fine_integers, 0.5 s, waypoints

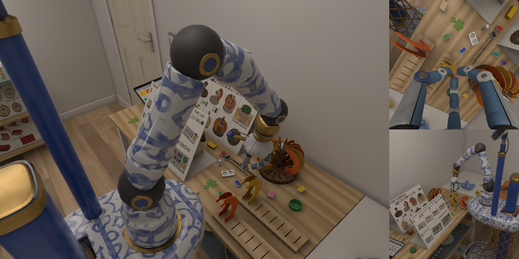R 431 -5 185, -3 24 -97, 99 14 0, 14, tips 0 -15 147, 13 7 146, -13 8 146. Base. Camera -58 -426 821, 44 67 -60, 80 -59 -6
43138,-494,18463,-19320,-22302,-2395,1401,0,-1521,14663,1316,722,14625,-1269,759,14603,0,0,0

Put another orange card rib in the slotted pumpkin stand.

39449,-1784,18322,-12091,-26470,-1470,1385,0,-1474,14638,1329,723,14622,-1245,744,14592,3,11,-2
